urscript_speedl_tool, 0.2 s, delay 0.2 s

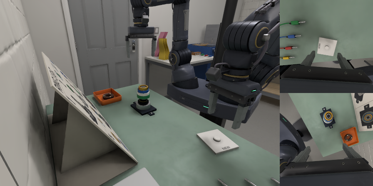R 5 114 701, 0 100 -1, -96 0 -26, 110. L 249 243 366, 0 100 0, -38 0 92, 75. Base. Camera 1223, 0 41 91, 100 0 0

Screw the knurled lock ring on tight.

speedl(in_tool([0.000, 0.000, 0.000, 0.00, 0.00, 0.00]), a=5) # right
rq_move(0) # right
speedl(in_tool([0.000, 0.000, 0.000, 0.00, 0.00, 0.00]), a=5) # left
rq_move(81) # left
set_base([0.000, 0.000, 0.00])
